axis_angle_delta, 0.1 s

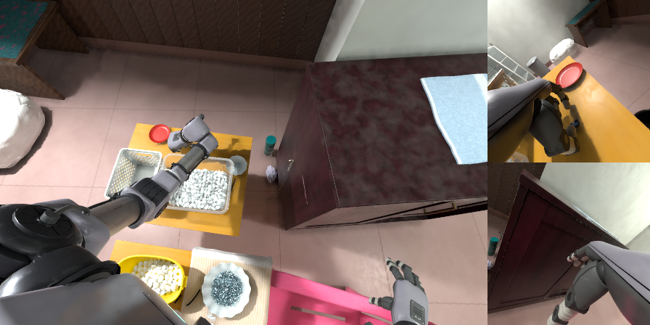R 373 -315 221, 23 6 -97, 97 9 24, 96, tips 15 -12 123, 26 105 124, 5 106 125, -16 106 122, -40 102 103. L 375 510 8, -1 -2 -100, 49 -87 1, 17, tips 15 -24 109, 23 -69 110, 5 -43 74, -11 -40 66, -27 -38 60. Base. Head 38 69. Camera 204 34 905, 29 22 -93, 62 -79 0

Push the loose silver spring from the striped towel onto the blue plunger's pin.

right position: 0.0 0.0 0.0; rotation: 0.83 0.47 0.31 0.1
left position: 0.0 -0.1 0.0; rotation: 0.07 -0.01 1.00 9.5; gripper: 1.7; thumb: 0.0 0.0 0.1; index: 0.0 0.0 0.0; middle: 0.0 0.0 0.0; ring: 0.0 0.0 0.0; little: 0.0 0.0 0.0
